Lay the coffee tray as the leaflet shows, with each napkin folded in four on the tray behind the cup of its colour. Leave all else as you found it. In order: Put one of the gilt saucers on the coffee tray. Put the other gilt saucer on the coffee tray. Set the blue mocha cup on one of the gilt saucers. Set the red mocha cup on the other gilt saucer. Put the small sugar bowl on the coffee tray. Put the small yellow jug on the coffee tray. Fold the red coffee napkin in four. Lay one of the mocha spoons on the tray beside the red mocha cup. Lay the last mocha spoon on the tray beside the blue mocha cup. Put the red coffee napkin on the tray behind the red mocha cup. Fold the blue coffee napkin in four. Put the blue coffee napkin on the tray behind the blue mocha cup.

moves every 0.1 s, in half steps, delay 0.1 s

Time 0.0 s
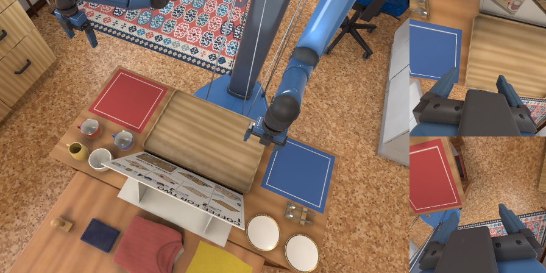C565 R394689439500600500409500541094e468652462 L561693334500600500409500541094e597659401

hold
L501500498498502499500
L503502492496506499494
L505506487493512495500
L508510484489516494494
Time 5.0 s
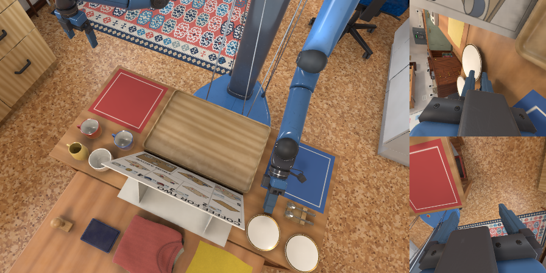C565 R394689439500600500409500541094e468652462 L571724282480558421514581557016e604660399

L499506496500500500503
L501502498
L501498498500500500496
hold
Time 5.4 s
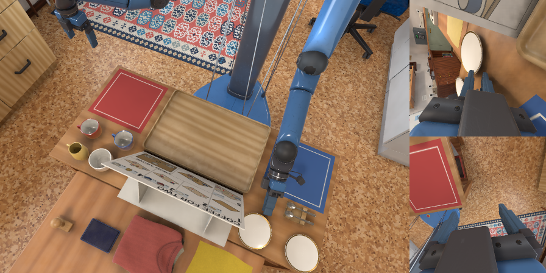C565 R394689439500600500409500541094e468652462 L571725281481558421514581556019e604659397

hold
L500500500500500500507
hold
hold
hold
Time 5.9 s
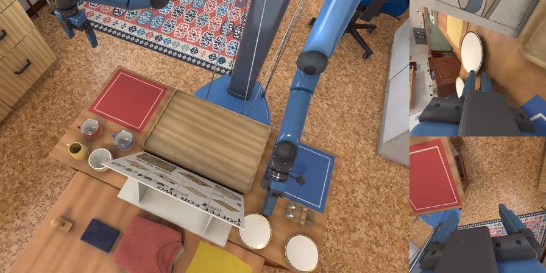C565 R394689439500600500409500541094e468652462 L571725281481558421514581556015e604659397

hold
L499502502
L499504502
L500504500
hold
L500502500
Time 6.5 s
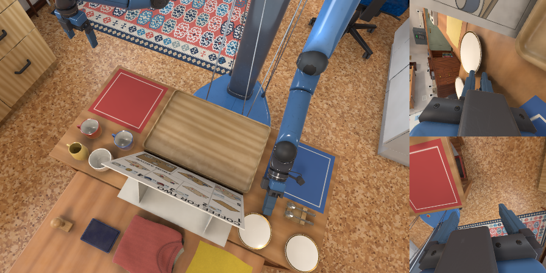C565 R394689439500600500409500541094e468652462 L571726281481558421514581556015e604659397

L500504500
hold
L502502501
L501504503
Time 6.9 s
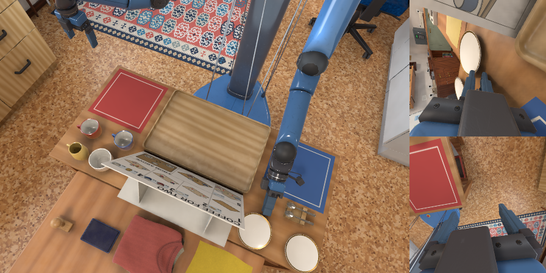C565 R394689439500600500409500541094e468652462 L571727281481558421514581556015e604659396

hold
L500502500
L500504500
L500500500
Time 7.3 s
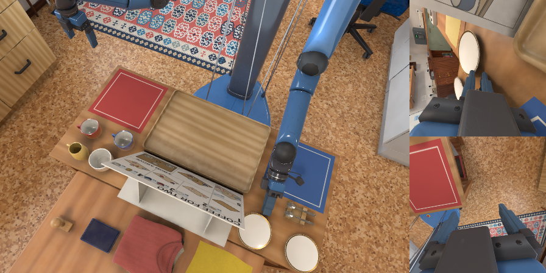C565 R394689439500600500409500541094e468652462 L571727281481558421514581556015e603658396

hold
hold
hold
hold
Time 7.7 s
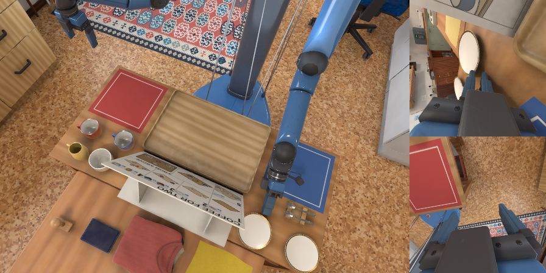C565 R394689439500600500409500541094e468652462 L571727281481558421514581556015e604659396

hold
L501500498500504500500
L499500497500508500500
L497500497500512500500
